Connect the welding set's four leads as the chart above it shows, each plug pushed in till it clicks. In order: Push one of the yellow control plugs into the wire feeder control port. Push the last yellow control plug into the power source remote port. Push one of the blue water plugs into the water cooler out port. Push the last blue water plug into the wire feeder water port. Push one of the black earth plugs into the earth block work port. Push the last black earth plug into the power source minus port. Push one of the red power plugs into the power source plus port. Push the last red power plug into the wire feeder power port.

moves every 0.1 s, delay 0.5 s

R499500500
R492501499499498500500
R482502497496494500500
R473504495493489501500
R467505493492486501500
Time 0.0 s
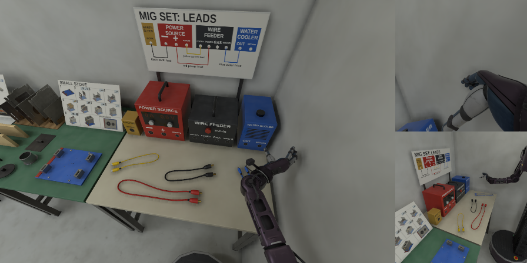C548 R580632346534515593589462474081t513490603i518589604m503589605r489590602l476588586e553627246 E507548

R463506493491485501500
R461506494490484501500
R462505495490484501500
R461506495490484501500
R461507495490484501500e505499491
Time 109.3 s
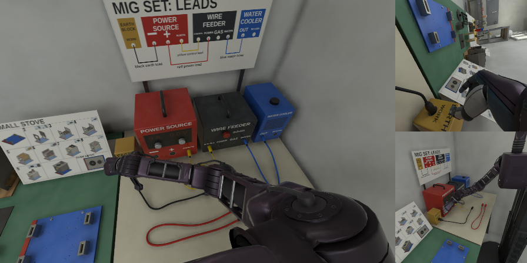C549 R421647330486579560403500477021t513516604i513562605m505536562r492534556l482533549e515613301 E473550

R541502486512516507500
R545502485512519509500
R548504485512521510500
R549506486510521510500
R549507487509521510500
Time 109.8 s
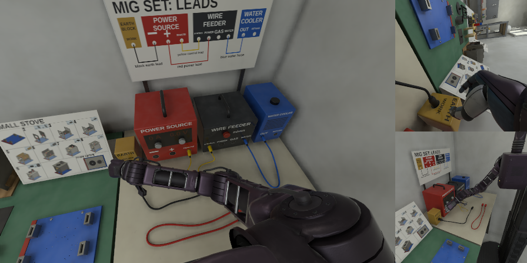C549 R430646328490572569401496490021t513516604i513562605m505536562r492534556l482533549e523619293 E473550

R550510489507523509500e525503451
R551512491504524509500
R552512492501524508500
R553513491498524506500
R551516493495524504500
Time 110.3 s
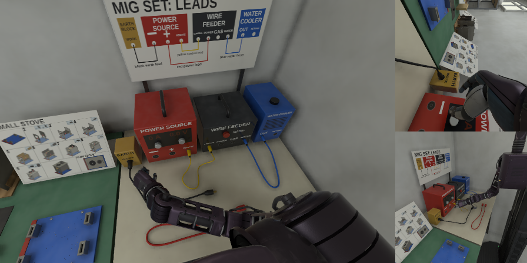C549 R456648322506558581405478523021t513516604i513562605m505536562r492534556l482533549e541628266 E473550

R548519496492525502500
R544520497490524501500
R541521497489523499500
R537522500488522497500e493501494
R532523503487520495500
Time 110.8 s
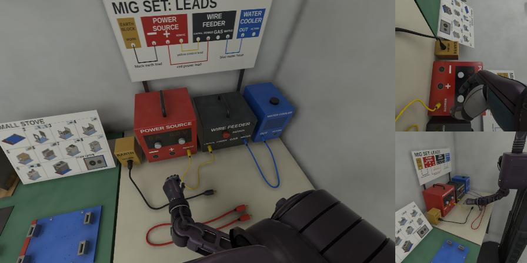C549 R485655318532561573427467560021t513516604i513562605m505536562r492534556l482533549e550626247 E473550

R523522505487517494500
R514519505489513494500
R506516505491509495500
R501512505493505496500e482503505
R499507503496502497500
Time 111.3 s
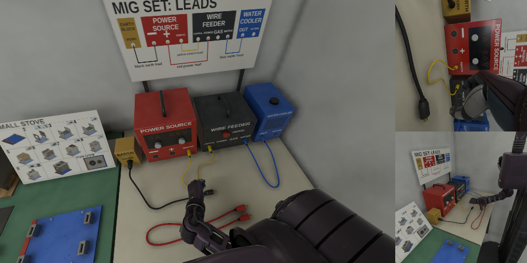C549 R508666316558571541457483589021t513516604i513562605m505536562r492534556l482533549e548626242 E473550

R499502500499501499500
hold
hold
hold
hold
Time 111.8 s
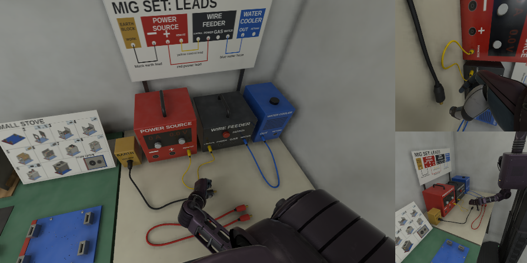C549 R512674318568570521470500595021t513516604i513562605m505536562r492534556l482533549e540628244 E473550

hold
hold
R498500501
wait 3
R499506500500505500500e488501498
R499513501499509500500e480502500
R497517500499509500500e482502505
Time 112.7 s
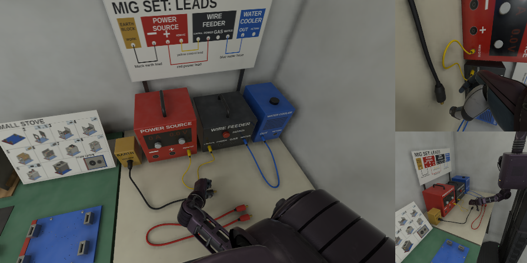C549 R512674318568570521471500596021t513516604i513562605m505536562r492534556l482533549e540628244 E473550

R496517499500507500500e489502509
R498515499500505500500e494501509
R499513499
R499510500
R499507499
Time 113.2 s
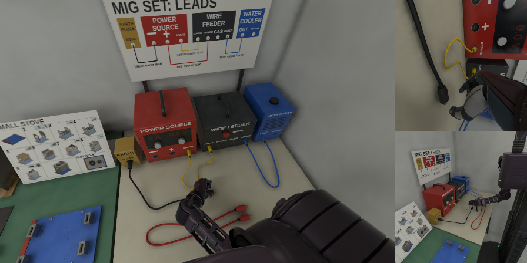C549 R512678318569571515479501598021t513516604i513562605m505536562r492534556l482533549e534628245 E473550

hold
hold
hold
R499500501t500505500i500496500
hold
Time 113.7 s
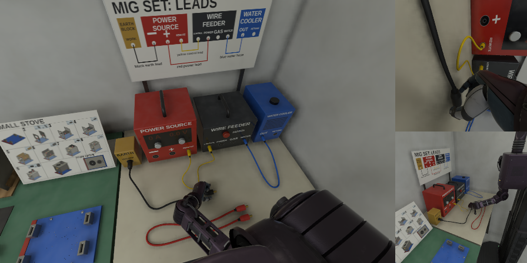C549 R511685318570570510485501599021t513516604i513562605m505536562r492534556l482533549e532629248 E473550

Ri500496500
Rt500504500i500496500
Rt500504500i500496500
Rt500504500i500496500
Rt500504500i500496500
Rt500503499i500496499
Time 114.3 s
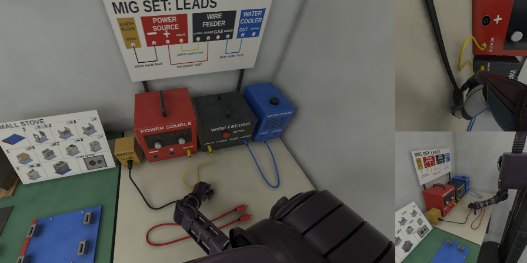C549 R511685318570571510484501599015t513520604i513559605m505536562r492534556l482533549e532629248 E473550

Rt500510497i501490497m500500498r500500498l501500499
Rt501516494i502484494m500500497l501500498
Rt502517494r500500497
Rt502517494i503483494m500500497l501500498
Ri503484495r500500498l500500498
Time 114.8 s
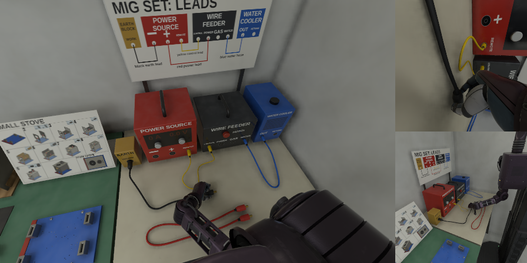C549 R511685318570571510484501599010t513523605i513556606m505536562r492534556l482533549e532629248 E473550

Rt501517495m500500497r500500498
R500498500r500500498l500500498
R500490501
R499481501i502483494m500500497r500500498l500501498
R492476502500495500500
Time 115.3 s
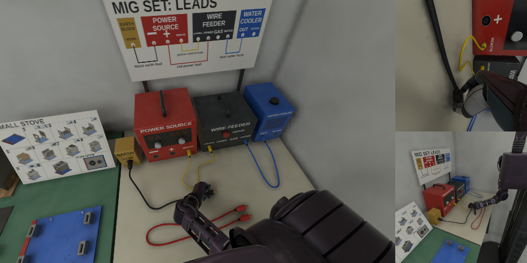C549 R511685318570571510484501599008t513525604i513554605m505537559r492533553l483533547e532629248 E473550

R484475503500489500500e502499493
R479484504501485500500m500501498r500501498l500501499e503500496
R476493504501482500500
R476498504500481500500
R476499503500481500500
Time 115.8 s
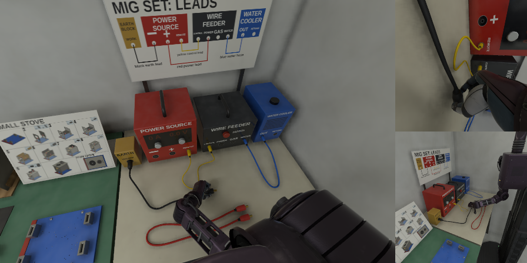C549 R511680318570571511484501599008t513525604i513555605m505537555r492533550l482534544e533629246 E473550

R476499503500481500500r499501499
R475498503500481501500e512500514
R475498504500481501500e514500520
R476498504500481501500e516499528
R476498504500481500500e515498530
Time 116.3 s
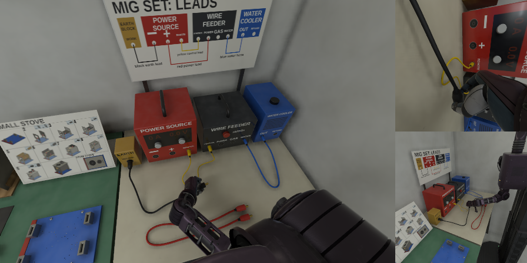C549 R499674321563571532455501589009t513525604i513555605m505538553r492534548l482535543e536629247 E473550

R476498505499481500500e510498526
R475499504499481500500e505498521
R473499504500481501500
R473499504500481501500
R474499505499481500500
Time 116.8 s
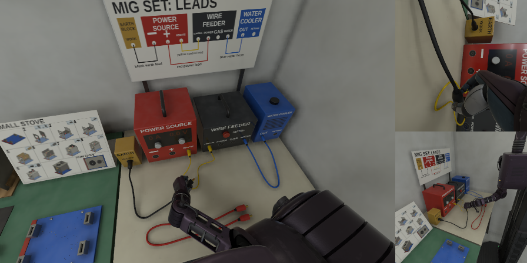C549 R486673324548571552427500568009t513525604i513555605m505538553r491535547l482535543e542628258 E473550

R474500507499481500500
R473500508499481501500
R472500507499481501500
R472501506500481500500
R472501507500481500500
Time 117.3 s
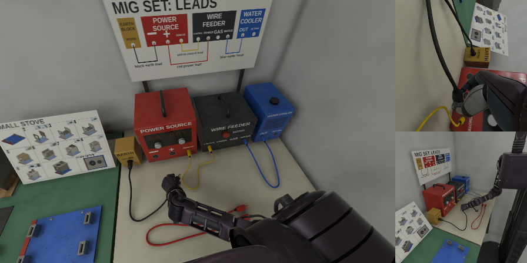C549 R472673327527571565408500538009t513525604i513555605m505538553r491535547l482535543e543627269 E473550

R474501510499482501500
R480503518499483501500
R486505524499486500500
R491505523499490500500
R494504519500493500500
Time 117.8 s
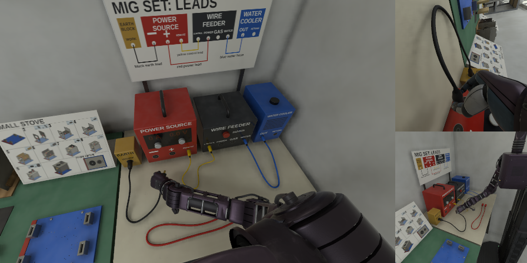C549 R457673330503571570400501504009t513525604i513555605m505538553r491535547l482535543e540623284 E473550

R497502510
hold
hold
hold
hold
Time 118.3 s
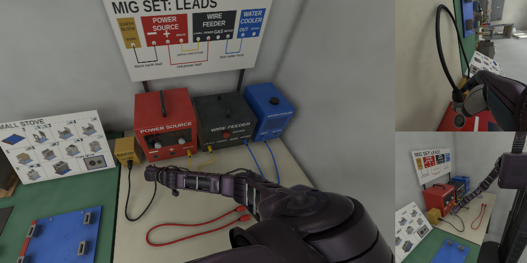C549 R448675341485572568402500479009t513525604i513555605m505538553r491535547l482535543e535616299 E473550

hold
R500499498
hold
hold
hold
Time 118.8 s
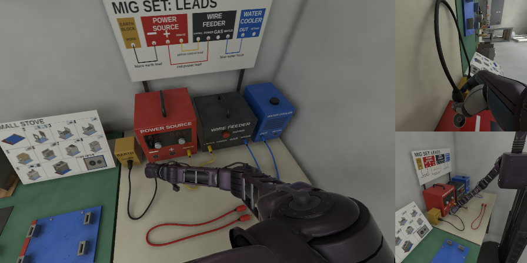C549 R447676342484572568403500477009t513525604i513555605m505538553r491535547l482535543e534615300 E473550

hold
R500501504499500500500
R500502508
R501501511498499499500
R501501511498499499500
R501501510
R501501509499500500500
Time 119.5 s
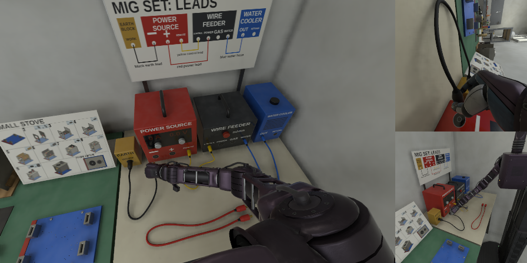C549 R448676343484572567403500478009t513525604i513555605m505538553r491535547l482535543e534615301 E473550

R500500508
R499499507
R498500505
R499500505
R499499506
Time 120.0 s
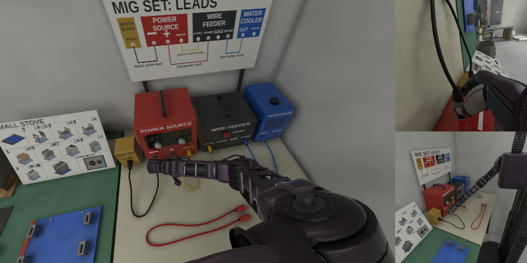C549 R449677349484574565403500477009t513525604i513555605m505538553r491535547l482535543e532611306 E473550

R499498507
R499499507
Rt497516494r500501500
hold
hold
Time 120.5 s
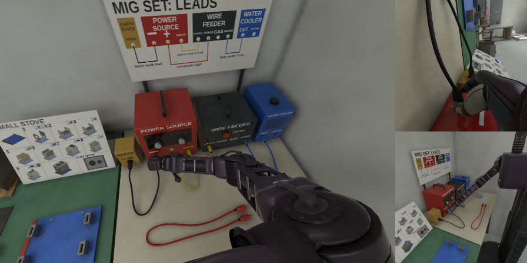C549 R448677352484574565403500476009t515525604i513555605m505538553r491535547l482535543e530609308 E473550

R501500502
R501500498
R502501496
R501501494
hold
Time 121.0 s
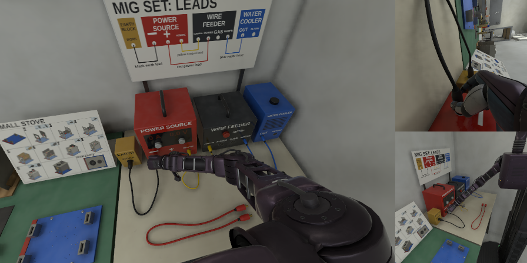C549 R448676353484574565403499476008t516525604i513555605m505538553r491536547l482535543e530609309 E473550

hold
hold
R500500498
hold
hold
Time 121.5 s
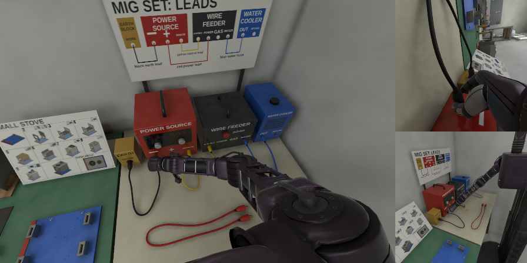C549 R449677350484574565403500477009t511525604i513555605m505538553r491536547l482535543e532610306 E473550

R499499501500501500500t503516495
R497499503500503500500
R497499504
R497500503
R498499503
R499499503
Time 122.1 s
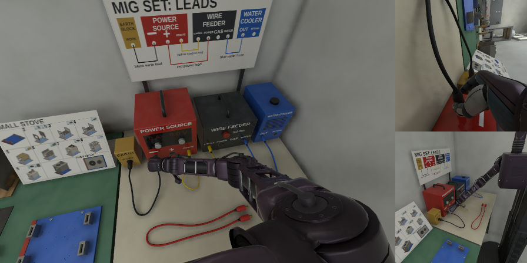C549 R449677350484574565403500477009t511525604i513555605m505538553r491536547l482535543e532610306 E473550

hold
hold
R500498502
R501497502
R500497503
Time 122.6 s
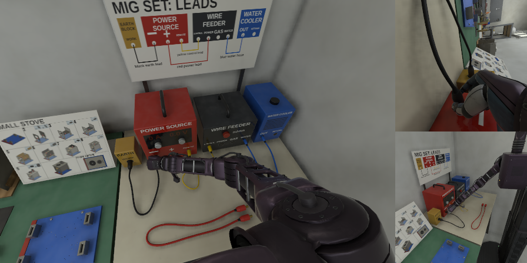C549 R448677352486574565402499479009t513525604i513555605m505538553r491536547l482535543e530610307 E473550

R500498503
R499499504
R499499505
R500499506
R500500506
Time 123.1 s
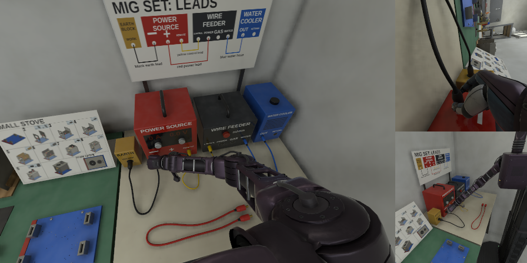C549 R448676353486574565402499479009t513525604i513555605m505538553r491536547l482535543e530609308 E473550

hold
hold
R501499502t500512497i501487496
R501499499t500504499i500495499
R502500493t500499500i500501500
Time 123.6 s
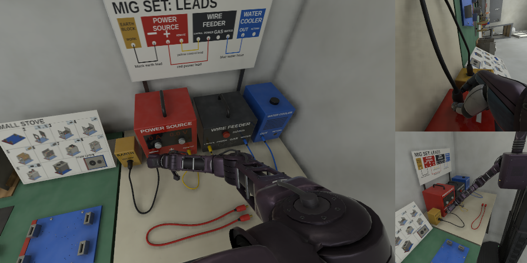C549 R448676354485574565402499479009t513525604i513555605m505538553r491536547l482535543e529609309 E473550

R503500486t501499500i501502500
R504499481t501499500
R503499481
R501500488t500499500m500499502r500500501l500500501
R500500496t499498500i499500500m500499506r500499504l500499503
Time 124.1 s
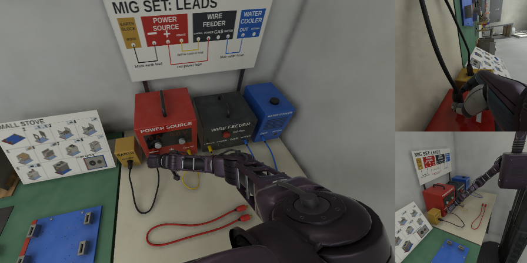C549 R448676353486574566402500479010t513524604i513556605m505538553r491536547l482535543e530609307 E473550

Ri499501500m500498506r500499503
Rm500499506r500499505l501499504
Rt500504500i500497500m500501505r500499505l501499505
R500501498
R500502497m500501502
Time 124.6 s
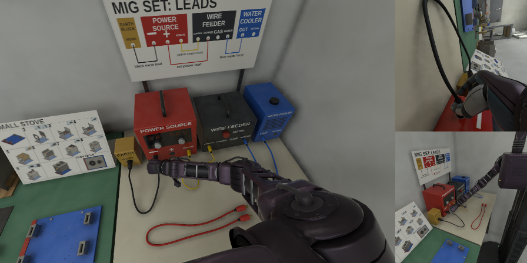C549 R449676347486574566402500479012t513523604i514557605m505537555r491535549l482535544e534613304 E473550

Rt500503500i500496500
Rt500503500
Ri500496500
Rt500503500i500496500
R499499501t499503500i500496500
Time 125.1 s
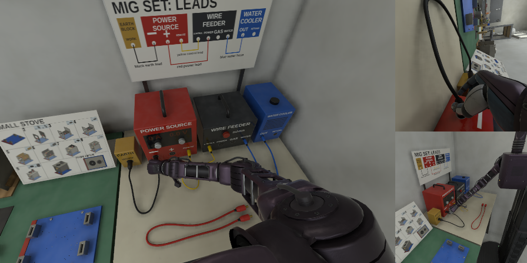C549 R449676346486574566402500479008t513525604i513555605m505537562r492534555l482533550e534613303 E473550

R499498502i500496500
R499498503t500503500i500501500
R499499504t500502499i500497499
R499500505t501508498i502490497m500500498r500500499l500500498
R498500506t501514495i503484494m500500497r500500497
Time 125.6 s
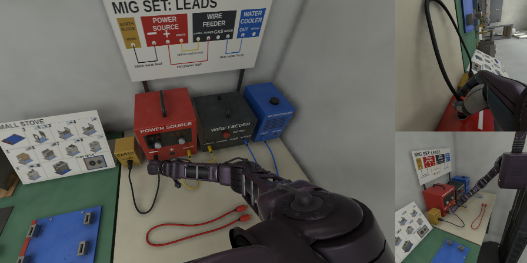C549 R449676346486574566402500479001t513529604i513550605m505537562r492534555l482533550e534613303 E473550

R498500508t501515494i503483493
R499500510t501516494m500500497l501500498
R499500510t500515494r500500498
R499501511m500500497r500500498l501500498
R498501513r500500498l500500498
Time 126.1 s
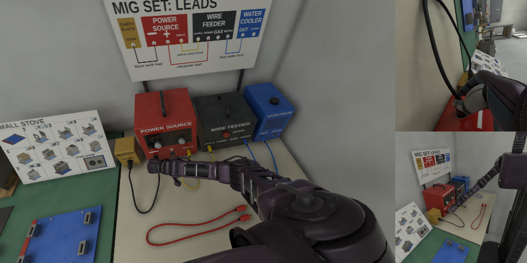C549 R449676348486574565402499479000t514530604i514547605m506537561r492534554l482533549e533612305 E473550

R498500514501501500500
R498500514m500500498r500500498l500500498
hold
hold
Rm500500498r500501498l500501499
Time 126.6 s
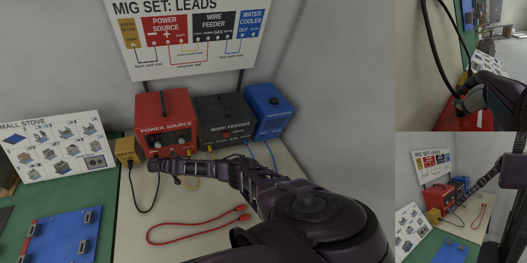C549 R449676350485575565402499479000t516531604i517547605m506537557r492534551l483533546e532611307 E473550

hold
R500501508
R501501505
R501501502
R501501500
R502501499m500501499r500501499l500501499
R502501498
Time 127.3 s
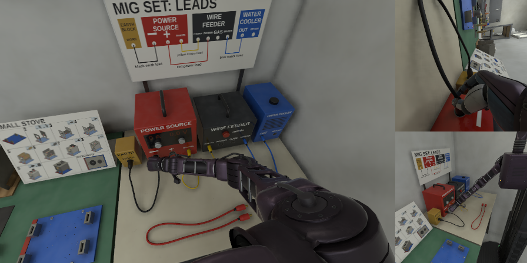C549 R448676351485574565402499479000t516531604i517547605m506537553r492534548l482534544e531611307 E473550

hold
hold
R501501499r499501500
Rt499508497i499490496m500499503r500500501l500500501
R501500499t498495500i497503499m500498506r500499503l500499502
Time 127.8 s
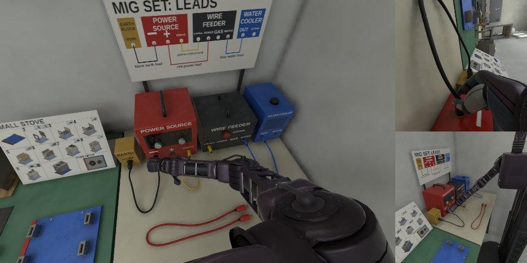C549 R449676349485574566402499479000t515531604i516548605m506537553r492535547l482535543e533612305 E473550

R501497498t498487501i498513500m500499505r500498507l501498506
R502490495t500485501i498514500m500499505r500499505l500499504
R503482489t500489501i498513500m500500503
R505475480i499505500m500500504r500500502l500500501
R511472473499502501500t500499500i500501500l500500501
R525473470497507503500i500498500r500500502
R540478469496512505500l500500501
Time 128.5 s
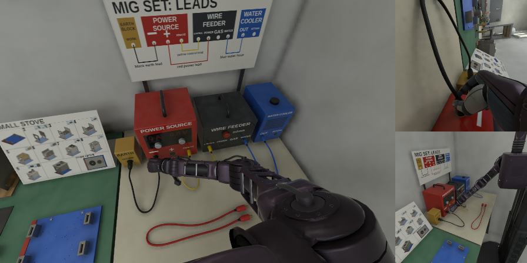C549 R449675348486574566402499480009t512524604i514555605m506536558r492534552l482533547e535612305 E473550

R550484472495516507500i500499500r500500501e551506467
R556490474494520507500l501499501e550503461
R555494475494523506500
R553497476495524504500
R550501478496525502500
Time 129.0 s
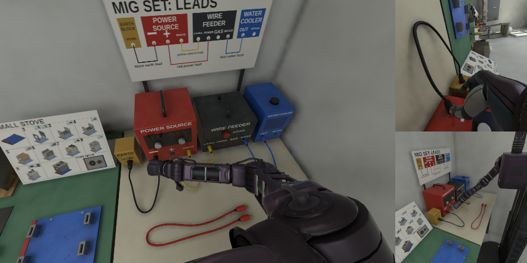C549 R458662336488576564401496486020t513517605i512562605m506536562r492534555l481533549e552613298 E473550

R549504479496526501500
R548505480497526500500
R547506481497526498500
R544507481498526496500
R541508481499525494500e503498464
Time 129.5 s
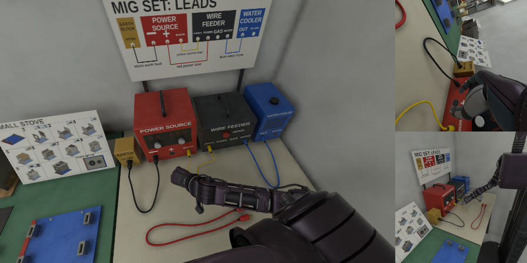C549 R487657323503582558404486525020t513517605i513562605m506536562r492534555l482532550e574614275 E473550

R541510481499525493500e500498467
R540511482500525492500e493500461
R540514482501524490500e482503449
R538516483501522489500e472504444
R532518485501519489500e470505455
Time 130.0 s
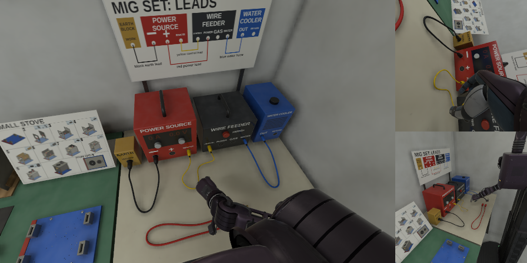C549 R513660312529584545426490567020t513517605i513562605m506536562r492534555l482532550e580612253 E473550

R526520488501516490500e472505469
R515521493501512492500e476507484
R505519498500507495500e481508495
R500511500500503497500e489506500
hold
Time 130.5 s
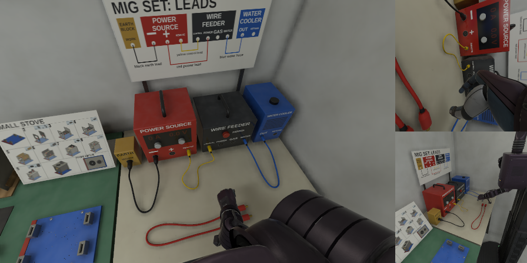C549 R535666303557577528459498591020t513517605i513562605m506536562r492534555l482532550e571613230 E473550

hold
hold
hold
hold
R498501501
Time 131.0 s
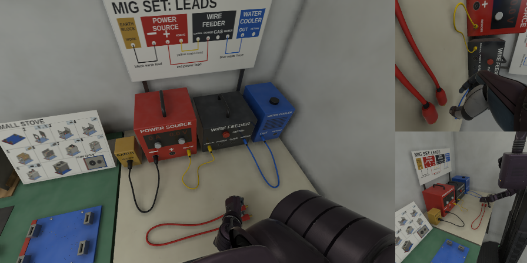C549 R542674300568571519473500596020t513517605i513562605m506536562r492534555l482532550e564616226 E473550

hold
hold
R499500501
hold
R500501501500501500500
R502507501
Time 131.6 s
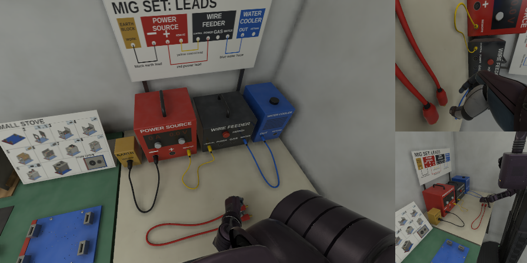C549 R541674300568571519473500596020t513517605i513562605m506536562r492534555l482532550e563616226 E473550

R505514502500502500500
R506517504
R504517504500502500500
R502515503
R500513501
R500509501
R500506500
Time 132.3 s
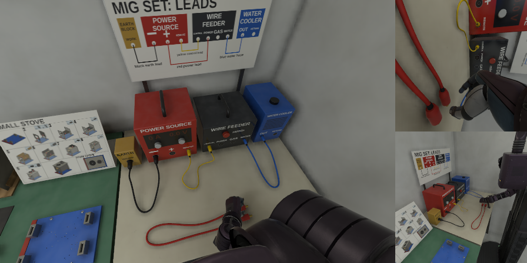C549 R543678301569571518475500597020t513517605i513562605m506536562r492534555l482532550e562617228 E473550

hold
hold
hold
Rt500506500i500495500
hold
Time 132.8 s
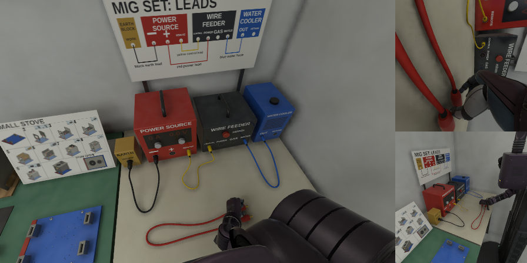C549 R545685302569571517477500597020t513517605i513562605m506536562r492534555l482532550e561619230 E473550

Ri500495500
Rt500505500i500495500
Rt500504500i500495500
Rt500502500i500499500
Rt500506498i501493498
Rt501513496i502487496m500500498r500500498l500500498
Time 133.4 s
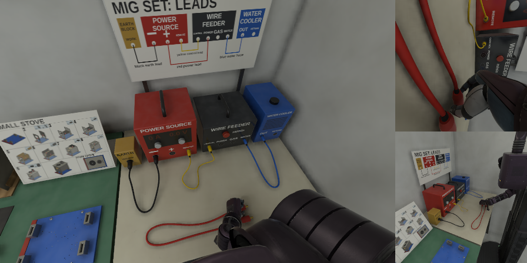C549 R545685301569571517477500597013t513521605i513558605m506536562r492534555l482532550e561619230 E473550

Rt502518494i503482494m500500497
Rr500500497l501500498
Rt502518494i503482494m500500497l501501498
Rm500500497r500500498
Rt501512496i501488496r500500498l500500498
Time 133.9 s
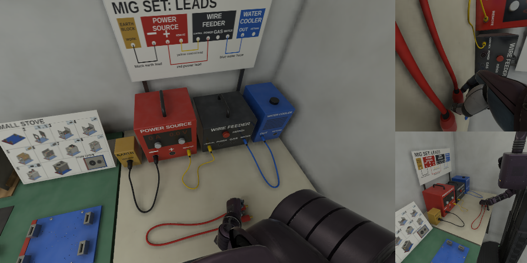C549 R545685301569571517477500597009t513524605i513555605m506536562r492534555l482532550e561619230 E473550

Rt500507498i500492498m500500497r500500498l500500498
R498498500r500500498
R498490500t501508498m500500498r500500498l500501498
R497481501500499499500m500501499r500501498
R490476505500494500500
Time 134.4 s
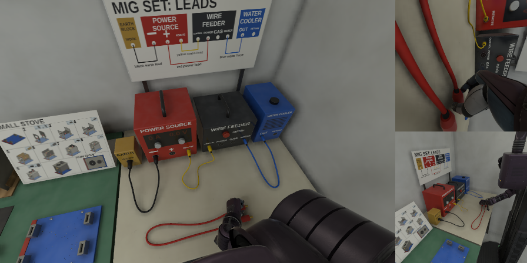C549 R545686301569571517477500597008t513525604i514554605m506536557r492534552l483533546e561619230 E473550

R481476510500489500500
R474483512500485500500
R471491513499483500500t501510497i502490497m500501499r499501499l500501499
R470496514499481500500t501512497i502488497e508503519
R469497514500481501500e508503522
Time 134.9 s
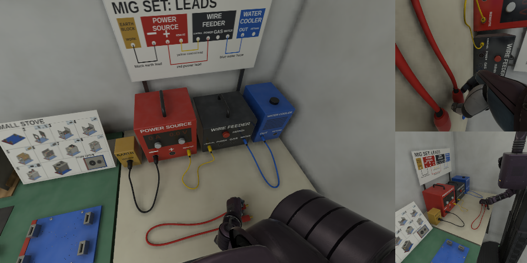C549 R544680302569570518475500597009t513524604i513555605m506537554r492534549l482534544e563617229 E473550

R468497514500481501500t501514496i502487496r500501499
R467497513499481501500t501515496i502485495
R465497512499481501500t501517495i502483494
R465496513500481501500t502518494i503483494
R467497514500481501500i503483494
